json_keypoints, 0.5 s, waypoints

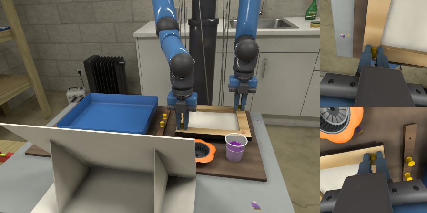R 641 -34 843, 0 0 -100, 0 -100 0, 14. L 484 171 844, 0 0 -100, 0 -100 0, 14. Base. Camera 1291 47 1297, -84 -21 -49, -20 98 -6
{"right": {"points": [640.7, -33.8, 963.0, 640.7, -16.7, 843.0, 640.7, -51.1, 843.0]}, "left": {"points": [484.7, 171.5, 963.8, 484.4, 154.6, 843.8, 484.4, 188.2, 843.8]}, "base": [0.0, 0.0, 0.000]}

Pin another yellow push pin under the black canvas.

{"right": {"points": [640.8, -33.8, 959.0, 640.7, -23.9, 839.0, 640.7, -43.9, 839.0]}, "left": {"points": [484.5, 171.4, 959.8, 484.4, 161.3, 839.8, 484.4, 181.5, 839.8]}, "base": [0.2, 0.0, 0.001]}
